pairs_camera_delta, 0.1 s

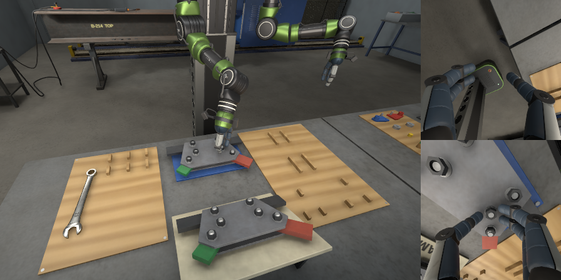R 43 22 736, -3 75 66, 37 -60 71, 27, tips 0 -22 145, 12 21 146, -12 21 147. L 577 -294 982, -4 77 64, -30 60 -74, 55, tips 0 37 146, 12 -35 146, -12 -36 146. Base. Camera 537, 4 -77 -63

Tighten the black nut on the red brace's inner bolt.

R: position x=-1 y=+1 z=+1 rotation rx=+0.0 ry=+1.9 rz=+1.6 grip=-8 thumb thumb_x=+0 thumb_y=+3 thumb_z=+0 index index_x=+0 index_y=-3 index_z=+0 middle middle_x=+0 middle_y=-4 middle_z=+0 | L: rotation rx=-0.1 ry=+0.0 rz=+0.0 grip=+1 index index_x=+0 index_y=+0 index_z=+0 middle middle_x=+0 middle_y=+0 middle_z=+0 | base forward=+0 left=+0 turn_left=+0.0
